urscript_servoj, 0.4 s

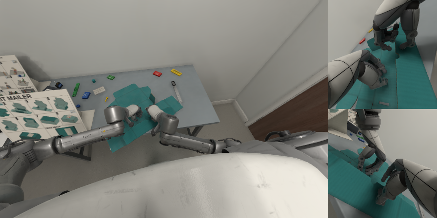R joints 8 24 -59 118 -22 -61 51, 476 -14 47, 31 13 -94, 87 36 33, 13, tips 16 28 121, 19 67 124, 7 47 80, -11 43 71. L joints 35 45 -76 118 16 -56 52, 496 74 19, 0 1 -100, -77 64 0, 14, tips 16 -36 134, 25 -66 135, 6 -66 136, -12 -67 131. Torso joints 818. Base. Head -13 58. Camera 115 -15 683, 52 -12 -84, -23 -97 0
servoj([0.1433, 0.4134, -1.0353, 2.0570, -0.3905, -1.0587, 0.8969]) # right
rq_move(223) # right
set_thumb([0.016, 0.028, 0.121]) # right
set_index([0.019, 0.067, 0.124]) # right
set_middle([0.007, 0.047, 0.080]) # right
set_ring([-0.011, 0.043, 0.071]) # right
servoj([0.6176, 0.7777, -1.3213, 2.0664, 0.2743, -0.9767, 0.9013]) # left
rq_move(222) # left
set_thumb([0.016, -0.036, 0.134]) # left
set_index([0.025, -0.066, 0.135]) # left
set_middle([0.006, -0.066, 0.136]) # left
set_ring([-0.012, -0.067, 0.131]) # left
set_torso([0.818])
set_base([0.000, 0.000, 0.0000])
set_head([-0.2343, 1.0077])

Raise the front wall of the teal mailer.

servoj([0.1238, 0.3844, -1.0182, 1.8997, -0.4793, -0.8970, 0.9650]) # right
rq_move(255) # right
set_thumb([0.017, 0.039, 0.121]) # right
set_index([0.019, 0.059, 0.121]) # right
set_middle([0.007, 0.047, 0.076]) # right
set_ring([-0.011, 0.045, 0.067]) # right
servoj([0.5983, 0.7690, -1.3246, 2.0288, 0.2553, -0.9394, 0.8968]) # left
rq_move(219) # left
set_index([0.026, -0.067, 0.136]) # left
set_middle([0.007, -0.066, 0.136]) # left
set_torso([0.815])
set_base([0.000, 0.000, -0.0009])
